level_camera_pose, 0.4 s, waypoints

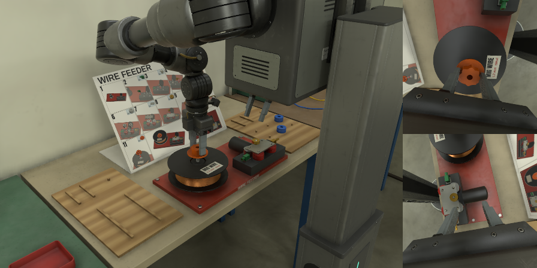R 187 572 1250, -32 89 -32, -70 0 71, 56. L -19 591 1050, 0 100 0, 55 0 -84, 45. Base. Camera 731, -1 46 89, 100 1 0
R547643562468589468430500571056 L495648513500600500555500416045 B500500500

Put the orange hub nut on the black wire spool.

L495649513500600500555500416035
